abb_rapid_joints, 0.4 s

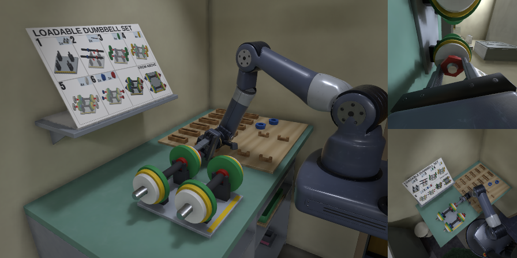R joints 15 78 76 77 96 97, 510 95 84, 1 100 0, -33 0 94, 46. Torso joints 551. Base. Camera 28 791 517, 53 -76 -37, -83 -56 -3
MoveAbsJ [14.9,77.6,76.1,76.7,96.0,96.6], vmax, fine, tool0;
g_MoveTo 46.3;
Set_torso [550.5];
Set_base [0.0,0.0,0.0];

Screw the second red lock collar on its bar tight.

MoveAbsJ [15.0,77.6,76.4,77.1,95.8,96.5], vmax, fine, tool0;
g_MoveTo 61.3;
Set_base [0.0,-0.1,0.0];
